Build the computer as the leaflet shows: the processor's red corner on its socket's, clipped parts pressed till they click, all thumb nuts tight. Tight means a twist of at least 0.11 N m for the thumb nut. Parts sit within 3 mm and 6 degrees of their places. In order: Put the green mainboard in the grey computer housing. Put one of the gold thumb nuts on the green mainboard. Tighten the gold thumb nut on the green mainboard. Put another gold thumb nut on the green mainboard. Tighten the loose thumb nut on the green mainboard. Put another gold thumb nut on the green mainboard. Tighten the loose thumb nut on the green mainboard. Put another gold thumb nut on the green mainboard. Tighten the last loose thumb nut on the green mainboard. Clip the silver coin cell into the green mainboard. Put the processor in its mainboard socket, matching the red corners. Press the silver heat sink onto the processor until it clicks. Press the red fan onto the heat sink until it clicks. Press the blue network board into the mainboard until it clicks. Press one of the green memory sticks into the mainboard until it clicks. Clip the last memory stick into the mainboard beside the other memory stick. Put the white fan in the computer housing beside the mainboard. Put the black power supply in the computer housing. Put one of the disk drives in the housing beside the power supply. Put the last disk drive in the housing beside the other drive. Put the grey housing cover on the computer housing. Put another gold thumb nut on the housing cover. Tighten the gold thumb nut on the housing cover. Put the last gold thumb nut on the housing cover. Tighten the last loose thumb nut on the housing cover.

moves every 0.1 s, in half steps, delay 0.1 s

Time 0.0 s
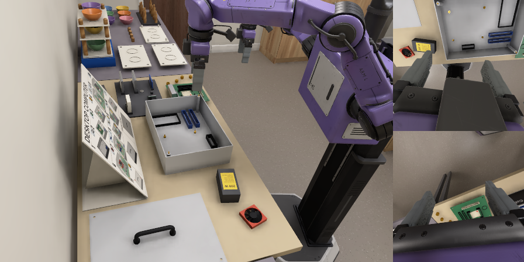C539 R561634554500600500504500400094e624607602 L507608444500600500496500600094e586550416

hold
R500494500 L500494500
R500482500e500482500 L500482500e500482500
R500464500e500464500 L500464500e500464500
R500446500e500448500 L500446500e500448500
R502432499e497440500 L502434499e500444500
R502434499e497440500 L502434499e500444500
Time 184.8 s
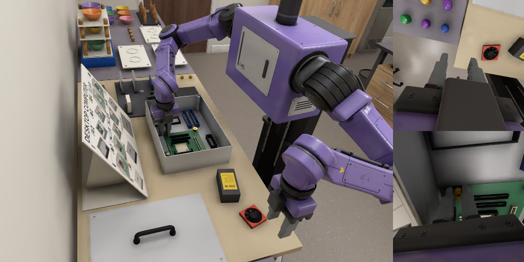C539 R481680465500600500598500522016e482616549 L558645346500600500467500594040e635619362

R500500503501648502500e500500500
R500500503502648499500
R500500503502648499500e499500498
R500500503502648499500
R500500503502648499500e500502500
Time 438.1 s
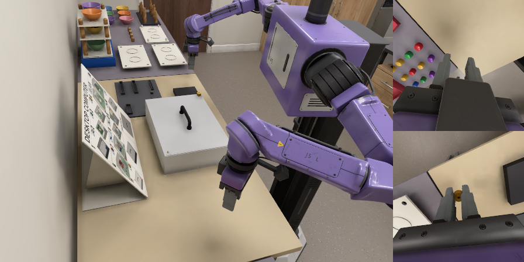C539 R503665583500600500516500401016e580585606 L532644361500600500548500587030e613602342

R468456367500418500500
R465472360499408498500
R464480358499402498500
R465488360500398500500
R467492363500398500500e393514464
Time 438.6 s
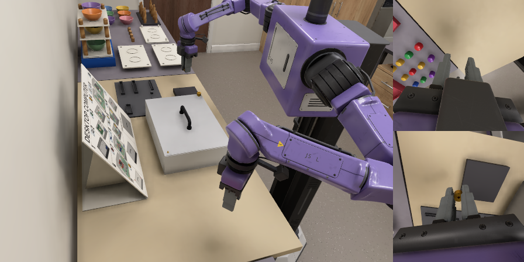C539 R497659556501600500572500430016e563586603 L532644361500600500548500587030e613602342

R470496366498396501500e396516459
R469496369498396501500e399518452
R469496372498396501500e401518446
R471496375498396501500e407520439
R472496377498396501500
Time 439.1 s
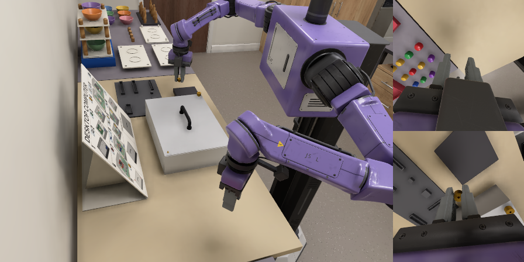C539 R490658529500600500600500497016e542590593 L532644361500600500548500587030e613602342

R475496380498396501500
R478498380498396501500
R480496381498396501500e426520418
R484496379498396501500e432520416
R486496379498396501500e438522411
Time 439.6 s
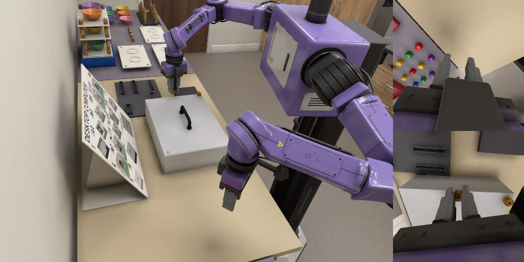C539 R486658504501600500576499565016e525593577 L532644361500600500548500587030e613602343

R491496378498396501500e444522405
R494496376498396501500e450522400
R498496375498396501500e455524394
R502496373498396501500e462524389
R504496369498396501500e469522386
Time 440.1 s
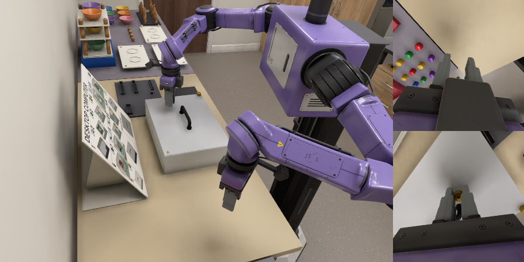C539 R485657479501600500512500599016e515598557 L532644361500600500548500587030e612602342

R504496366498396501500e476522379
R505498360498398501500e486520375
R506496358498398501500e494518366
R505496353498400501500e506514358
R505496353498404501500e516510352
